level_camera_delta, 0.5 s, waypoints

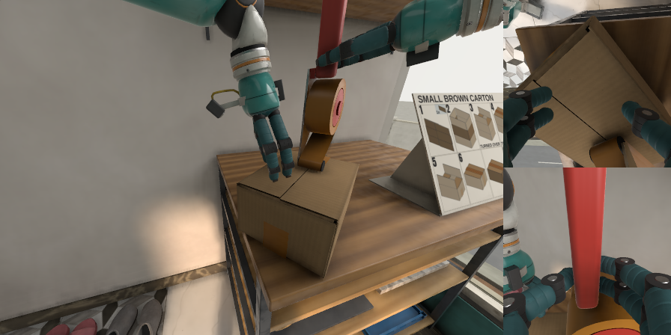R 136 -51 353, -72 24 65, 63 -17 76, 15, tips 0 -18 144, 12 15 146, -12 14 146. L 39 122 297, 25 97 -3, -17 7 98, 67, tips 0 43 145, 12 -42 147, -12 -41 147. Base. Head 8 24. Camera 271, 0 41 91, 100 0 0

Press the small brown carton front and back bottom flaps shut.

R501507500499500500485t500524489i500480491m500477490 L491501509500541494500t500500500i500502500m500501500 B500500500 E496498
